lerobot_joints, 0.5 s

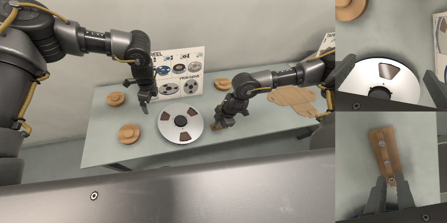R joints 90 48 -122 124 -62 -18 68, 382 -319 46, 0 0 -100, -100 -8 0, 16. L joints 101 5 -109 98 -70 8 72, 487 43 161, 0 0 -100, 93 -36 0, 110. Torso joints 791. Base. Head -6 58. Camera 119 -7 653, 53 -6 -85, -11 -99 0
{"right_j1.pos": 90.0, "right_j2.pos": 47.9, "right_j3.pos": -122.4, "right_j4.pos": 124.3, "right_j5.pos": -62.3, "right_j6.pos": -17.6, "right_j7.pos": 67.7, "right_grip.pos": 15, "left_j1.pos": 101.1, "left_j2.pos": 5.0, "left_j3.pos": -109.4, "left_j4.pos": 98.3, "left_j5.pos": -70.3, "left_j6.pos": 8.3, "left_j7.pos": 71.8, "left_grip.pos": 100, "t1.pos": 791.2, "forward.pos": 0.0, "left.pos": 0.0, "turn_left.pos": 0.0, "pan.pos": -6.1, "tilt.pos": 58.0}

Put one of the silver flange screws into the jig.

{"right_j1.pos": 88.7, "right_j2.pos": 47.7, "right_j3.pos": -122.5, "right_j4.pos": 123.2, "right_j5.pos": -61.5, "right_j6.pos": -18.3, "right_j7.pos": 66.7, "right_grip.pos": 0, "left_j1.pos": 101.1, "left_j2.pos": 5.0, "left_j3.pos": -109.4, "left_j4.pos": 98.3, "left_j5.pos": -70.3, "left_j6.pos": 8.3, "left_j7.pos": 71.8, "left_grip.pos": 100, "t1.pos": 791.2, "forward.pos": 0.2, "left.pos": 0.0, "turn_left.pos": 0.0, "pan.pos": -6.1, "tilt.pos": 58.0}
